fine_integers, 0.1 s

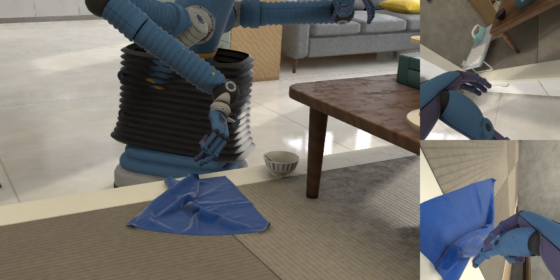R 392 -851 87, -47 -43 -77, 67 -74 0, 13, tips 16 21 144, 15 64 142, 6 34 80, -9 32 70. L 703 -27 426, 0 0 -100, -100 0 0, 116, tips 15 27 139, 23 -111 142, 6 -111 142, -10 -112 137. Camera 992 -2520 749, -31 90 -32, 94 33 2
39191,-85051,8732,25658,9844,-9152,1300,1627,2103,14447,1488,6397,14195,591,3410,7974,-877,3171,7034,70264,-2706,42621,22203,-22187,-1,11620,1518,2683,13881,2302,-11088,14217,602,-11090,14208,-1048,-11160,13743

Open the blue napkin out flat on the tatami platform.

37996,-86206,9096,26921,9939,-7301,1286,1441,1881,14435,1454,6392,14222,609,3434,8050,-877,3152,7007,70286,-2806,42629,22204,-22190,-12,11620,1518,2683,13881,2302,-11088,14217,602,-11090,14208,-1048,-11160,13743
